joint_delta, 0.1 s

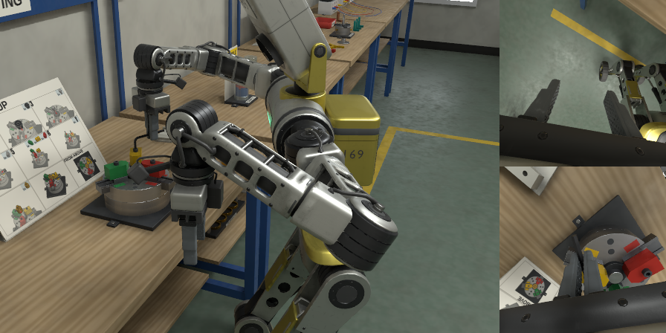R joints 93 50 -78 111 -83 103 23, 406 -200 162, 1 -1 -100, -64 77 -1, 5. L joints 84 99 -53 122 108 -115 19, 260 419 222, 0 0 -100, -13 -99 0, 62. Torso joints 395. Base. Camera 210 1190 725, -4 -90 -43, -100 4 2

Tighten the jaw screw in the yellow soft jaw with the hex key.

R501487496512510496667495 L500501500500500500499500 B500500500
